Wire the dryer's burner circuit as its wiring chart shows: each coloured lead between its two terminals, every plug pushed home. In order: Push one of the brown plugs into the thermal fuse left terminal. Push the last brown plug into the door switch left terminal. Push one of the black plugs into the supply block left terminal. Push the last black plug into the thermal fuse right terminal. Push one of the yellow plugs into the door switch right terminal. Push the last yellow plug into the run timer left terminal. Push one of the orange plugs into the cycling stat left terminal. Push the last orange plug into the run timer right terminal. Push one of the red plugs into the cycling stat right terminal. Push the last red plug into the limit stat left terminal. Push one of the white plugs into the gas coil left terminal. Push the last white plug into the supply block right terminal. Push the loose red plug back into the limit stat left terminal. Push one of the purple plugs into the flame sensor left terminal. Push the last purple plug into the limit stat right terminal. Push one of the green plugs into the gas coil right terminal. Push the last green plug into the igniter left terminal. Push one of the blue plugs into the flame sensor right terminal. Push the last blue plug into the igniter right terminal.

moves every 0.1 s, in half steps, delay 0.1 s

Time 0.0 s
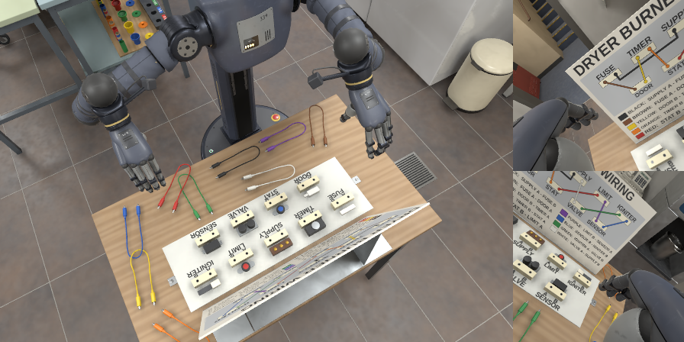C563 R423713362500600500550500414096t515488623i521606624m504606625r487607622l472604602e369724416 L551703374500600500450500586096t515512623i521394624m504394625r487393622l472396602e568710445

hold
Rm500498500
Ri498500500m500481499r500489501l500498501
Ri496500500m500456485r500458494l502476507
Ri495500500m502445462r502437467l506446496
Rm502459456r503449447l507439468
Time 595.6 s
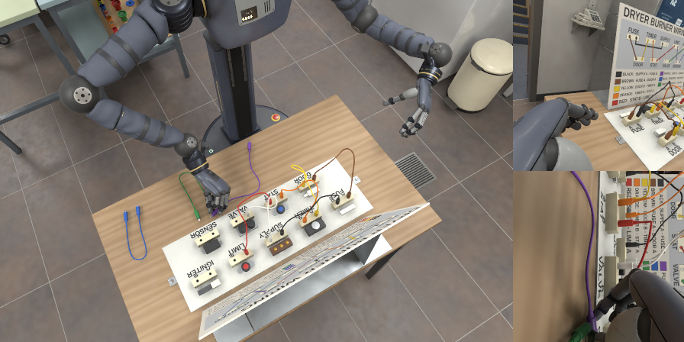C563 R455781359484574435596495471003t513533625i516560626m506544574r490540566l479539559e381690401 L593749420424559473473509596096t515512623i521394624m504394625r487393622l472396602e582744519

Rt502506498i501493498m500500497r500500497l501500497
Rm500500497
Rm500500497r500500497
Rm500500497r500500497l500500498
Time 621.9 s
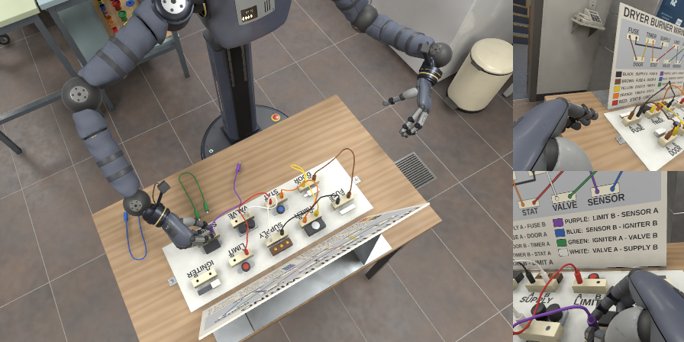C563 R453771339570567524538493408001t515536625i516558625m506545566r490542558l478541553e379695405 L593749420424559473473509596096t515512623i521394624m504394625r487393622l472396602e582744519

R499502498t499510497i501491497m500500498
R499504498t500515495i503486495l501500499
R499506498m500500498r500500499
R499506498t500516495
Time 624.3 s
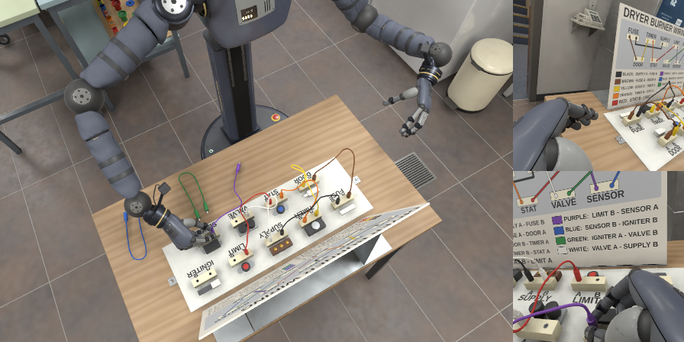C563 R453773338571567524538493408000t515536624i517557625m506545563r490543556l478542551e380697404 L593749420424559473473509596096t515512623i521394624m504394625r487393622l472396602e582744519

R499512498
hold
hold
hold
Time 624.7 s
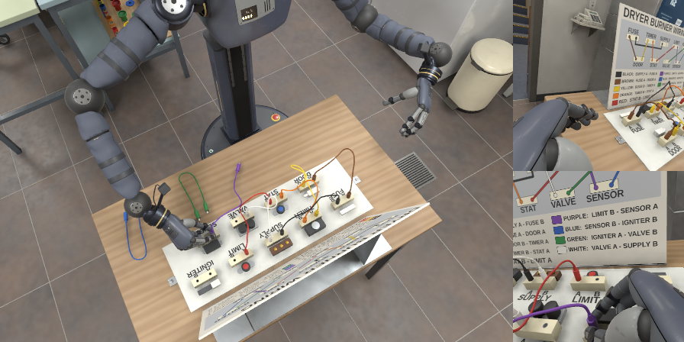C563 R453773338571567524538493408000t515536624i517557625m506545563r490543556l478542551e380697404 L593749420424559473473509596096t515512623i521394624m504394625r487393622l472396602e582744519

R500506500
R499502498
R499500498
R499498498
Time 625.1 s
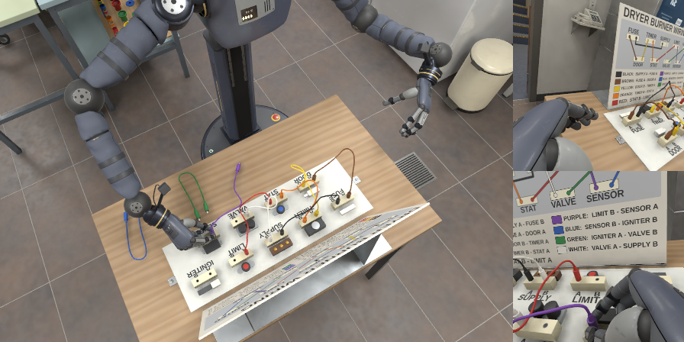C563 R453773338570567524538493408000t514536624i516557625m506545563r490543556l478542551e380697404 L593749420424559473473509596096t515512623i521394624m504394625r487393622l472396602e582744519

R499496498
R499492498
hold
hold
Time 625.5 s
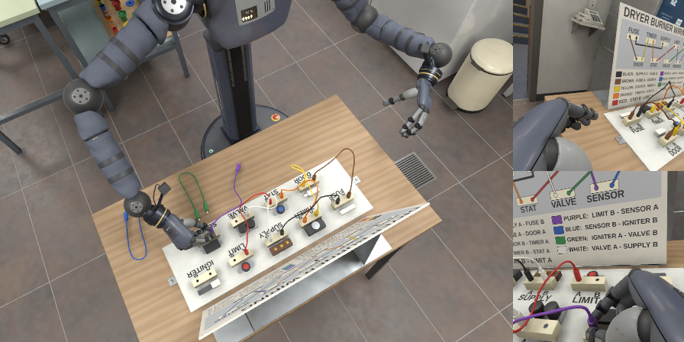C563 R453772338570567524538493408000t513536624i516557625m506544563r490543556l478542551e379696404 L593749419424559473473508596096t515512623i521394624m504394625r487393622l472396602e582744519

hold
Rt500508498i501493498
Rt501500500i500499500
R500496500t501499500i500502500
Rt501498500i500503500
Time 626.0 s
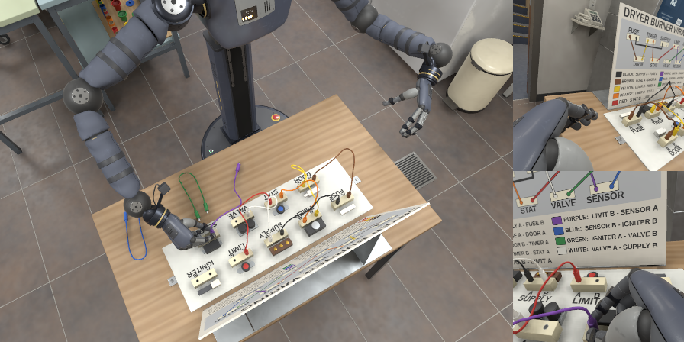C563 R453772338570567524538493408002t512534625i516558625m506544563r490543556l478542551e379696404 L593749420424559473473509596096t515512623i521394624m504394625r487393622l472396602e582744519

Rt501497500i500504500
Rt501494499i499505500m500500502r500499502l500499501
Rt501496499m500497504r500497503l501497503
Rt501498500m500499507r500498506l500499504
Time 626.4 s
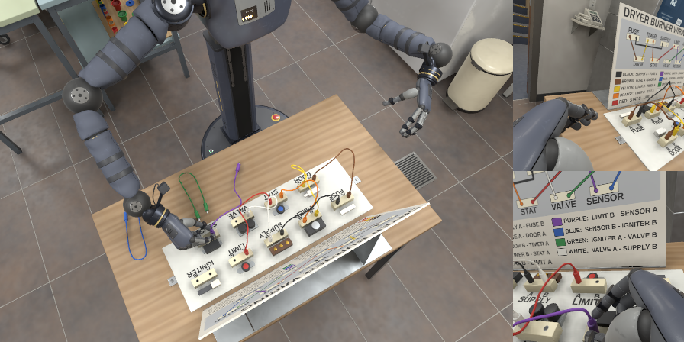C563 R453771338570567524538493408009t513530624i516563625m506544564r490542557l478542551e379696404 L593749420424559473473509596096t515512623i521394624m504394625r487393622l472396602e582744519

Rt501500500m500500504r500499504l500499503
Rm500500503l500499506
Rt501500500m500500502r500500502
Ri500500501m500500502
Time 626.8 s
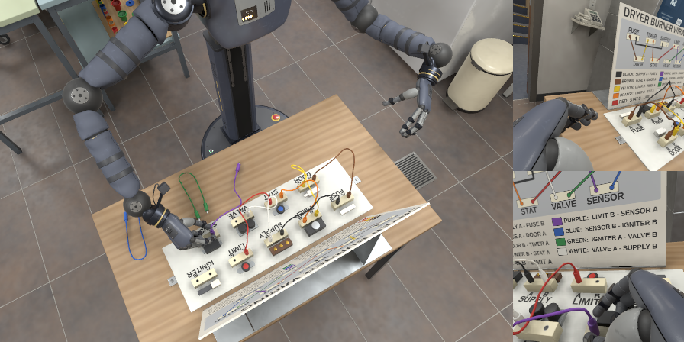C563 R453772338570567524538493408009t514529624i515564625m507543569r490541561l478539557e379696404 L593749420424559473473509596096t515512623i521394624m504394625r487393622l472396602e582744519

Rm500500502r500500502
Rm500500502r500500502
Rm500500502r500500502
R497498499t500499500i499501499m500500502r500500502
R494494496m500501502
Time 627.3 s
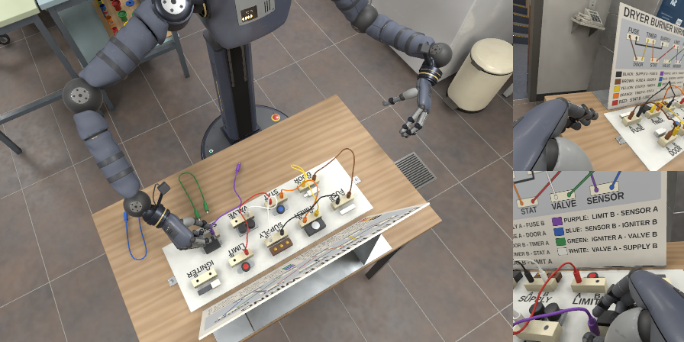C563 R453772338570567524538493408010t515529624i515565626m507543573r490540565l478539559e379696404 L593749420424559473473509596096t515512623i521394624m504394625r487393622l472396602e582744519

R488490493i500501500
R480486492
R473478495
R467468500
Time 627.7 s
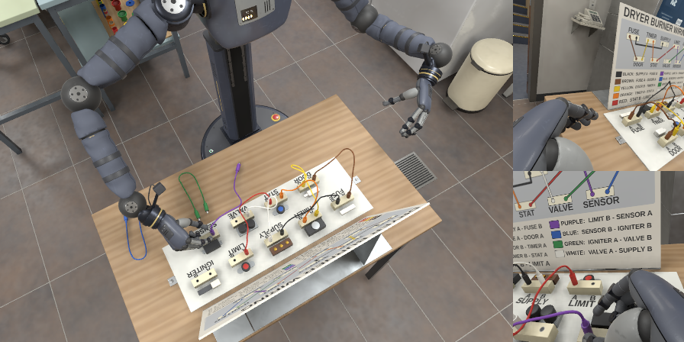C563 R449769337570567524538493408012t515528624i515566626m507543574r490541566l478539559e378694405 L593749419424559473473508596096t515512623i521394624m504394625r487393622l472396602e582744519

R465464506502502499500
R467466514503506496500
R475474521506514495500
R488486530511522490500
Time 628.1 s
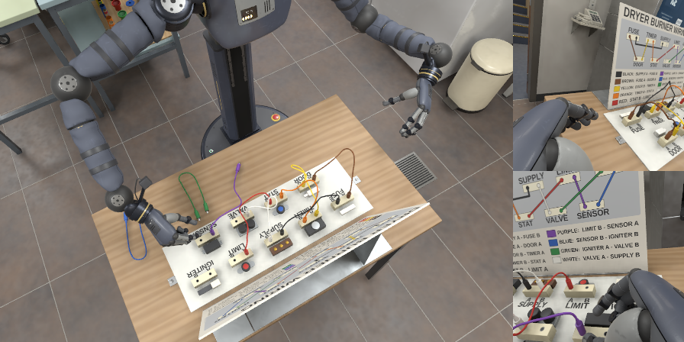C563 R442761340574564520530495405012t515528624i515566626m507543574r490541566l478539559e372688410 L593749420424559473473509596096t515512623i521394624m504394625r487393622l472396602e582744519

R495494536513528489500
R497498539515530490500
R497498530513522494500
R499500516
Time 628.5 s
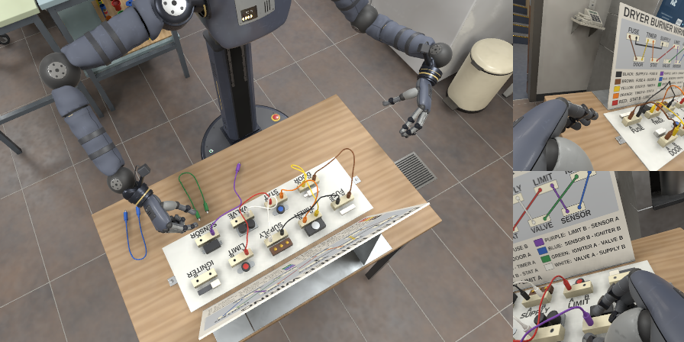C563 R442760346580558512514502401012t515528624i515566626m507543574r490541566l478539559e367683416 L593749420424559473473509596096t515512623i521394624m504394625r487393622l472396602e582744519

R499500503502502499500
R500502500
hold
hold
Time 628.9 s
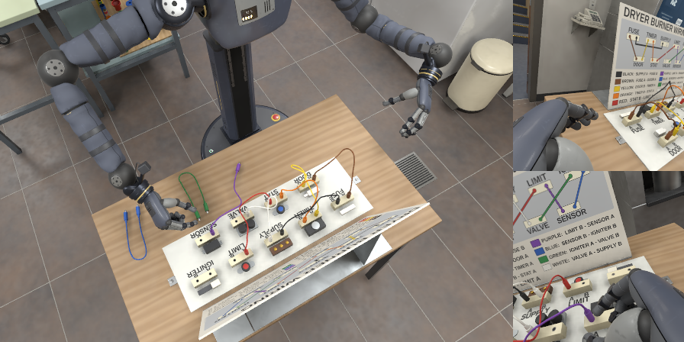C563 R442761347580558512513503401012t515528624i515566626m507543574r490541566l478539559e367683416 L593749419424559473473508596096t515512623i521394624m504394625r487393622l472396602e582744519

hold
hold
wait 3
Re498502501
Re499504503
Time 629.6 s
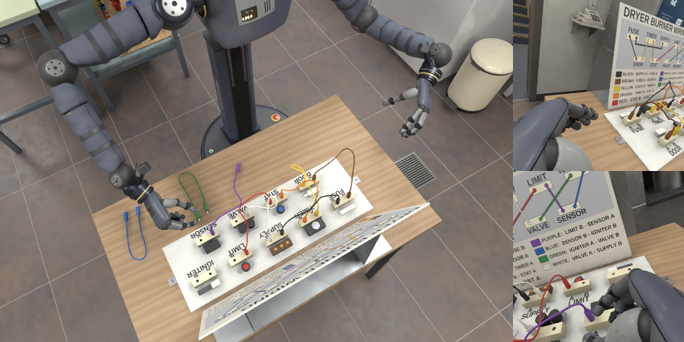C563 R442761347580558512513503401012t515528624i515566626m507543574r490541566l478539559e367683416 L593749420424559473473509596096t515512623i521394624m504394625r487393622l472396602e582744519

Re499502503
Re500500500
Re500500500
Re500500500
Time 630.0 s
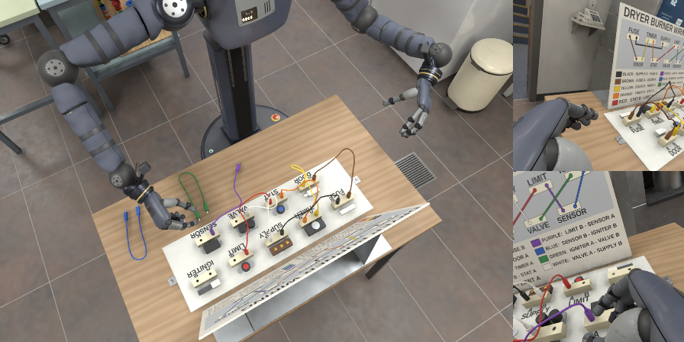C563 R442761347580558512513503401012t515528624i515566626m507543574r490541566l478539559e366684417 L593749420424559473473509596096t515512623i521394624m504394625r487393622l472396602e582745519

Re500500500
Re500500500
Re500500500
Re489530523
Re487538528
Re483544535
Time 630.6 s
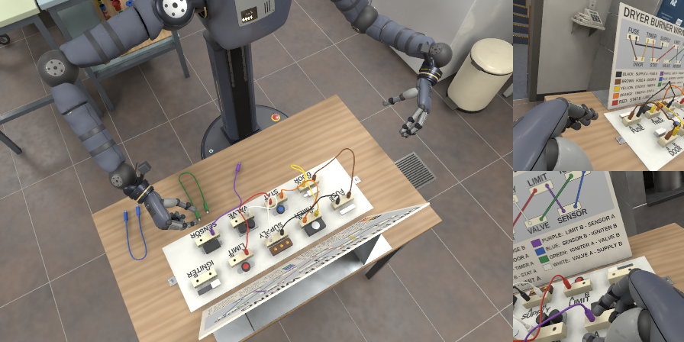C563 R443760347580558514514503401012t515528624i515566626m507543574r490541566l478539559e367684417 L593749420424559473473509596096t515512623i521394624m504394625r487393622l472396602e582744519

Re481548540
Re480550545
Re479544548
Re481544544
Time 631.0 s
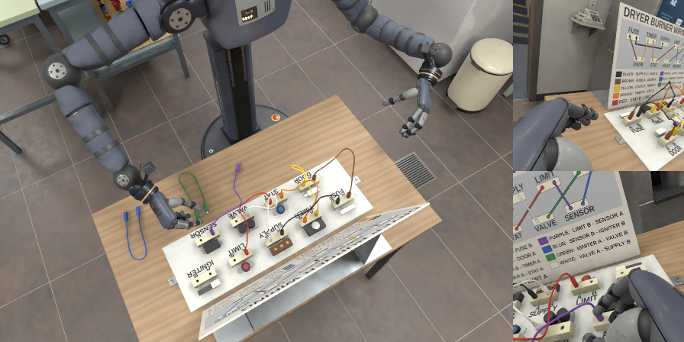C563 R444761347581557514515504401012t515528624i515566626m507543574r490541566l478539559e365691420 L594749419424559473473509596096t515512623i521394624m504394625r487393622l472396602e582744519

Re486536536
Re495530522
Re500530518
Re500532518
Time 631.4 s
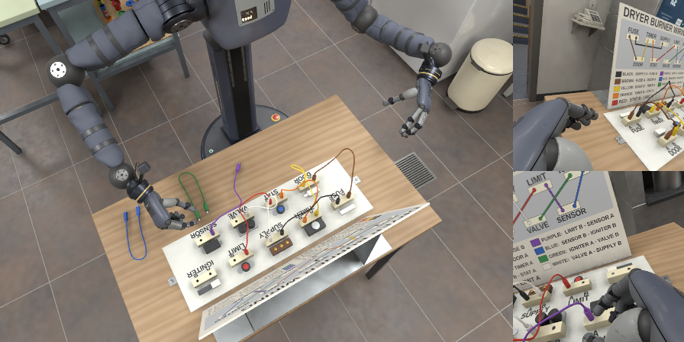C563 R441760347580558512513503401012t515528624i515566626m507543574r490541566l478539559e363698427 L593749420424559473473509596096t515512623i521394624m504394625r487393622l472396602e582744519

Re501528515
hold
hold
hold
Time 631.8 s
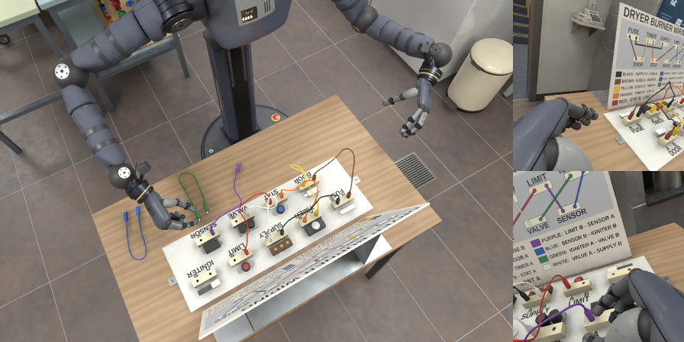C563 R441760347581558512513503401012t515528624i515566626m507543574r490541566l478539559e363702428 L593749420424559473473509596096t515512623i521394624m504394625r487393622l472396602e582744519

hold
hold
hold
Re499480489
Re500468482
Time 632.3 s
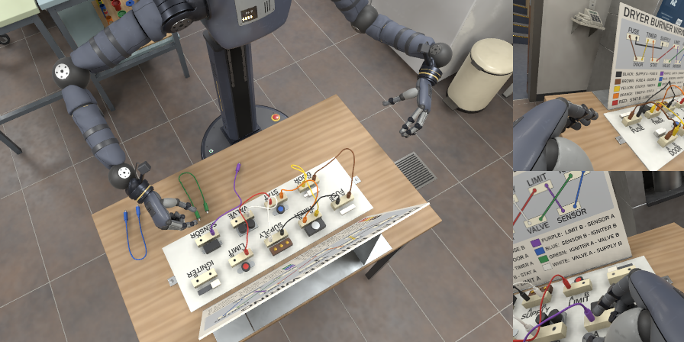C563 R442761347581558512513503401012t515528624i515566626m507543574r490541566l478539559e363700428 L593749420424559473473509596096t515512623i521394624m504394625r487393622l472396602e582744519

Re500468482
Re502472481
Re503472483
Re503472483
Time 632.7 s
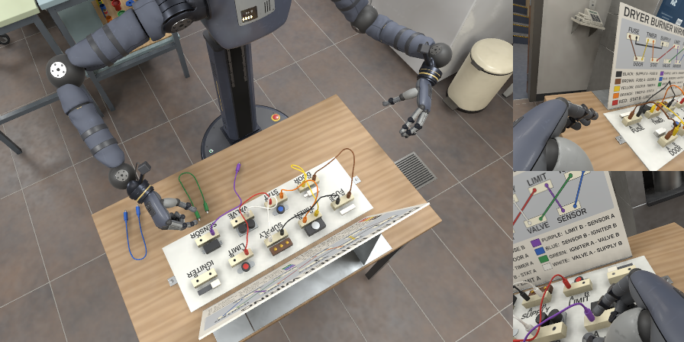C563 R442760347581558512513503401012t515528624i515566626m507543574r490541566l478539559e364694424 L593749420424559473473509596096t515512623i521394624m504394625r487393622l472396602e582744519

Re504474485
Re504478485
Re505478487
R501502502502502499500
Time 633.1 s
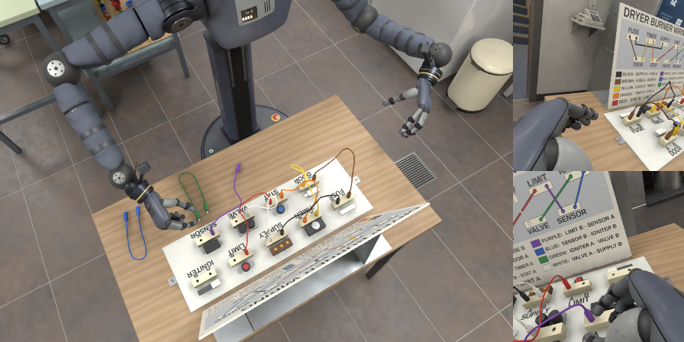C563 R442760347581558512513503401012t515528624i515566626m507543574r490541566l478539559e365689420 L593749420424559473473509596096t515512623i521394624m504394625r487393622l472396602e582744519

R500496504502506495500e499490498
R500502513504510489500
R501502520506516484500
R499504525508522480500
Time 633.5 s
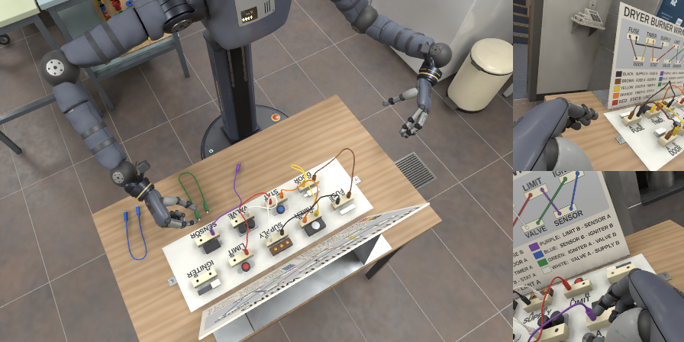C563 R442760349585552508506505400012t515528624i515566626m507543574r490541566l478539559e363689423 L593749419424559473473508596096t515512623i521394624m504394625r487393622l472396602e582744519

R497504526509526478500
R499502525511526477500
R502500528514524478500
R504500527515524480500
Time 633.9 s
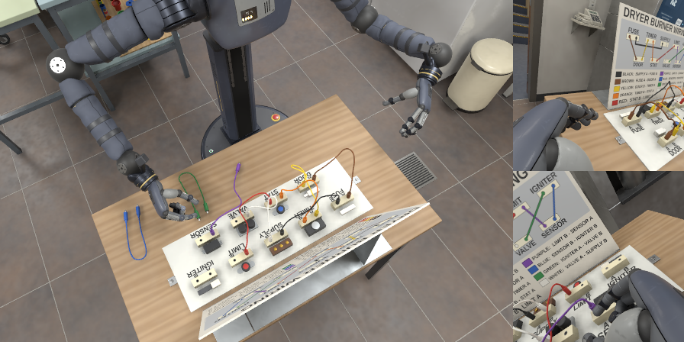C563 R442761354593538495489514402012t515528624i515566626m507543574r490541566l478539559e360700436 L593749420424559473473509596096t515512623i521394624m504394625r487393622l472396602e582744519

R502500528516524481500
R500500529518522482500
R500502529521522483500
R503502530522520485500
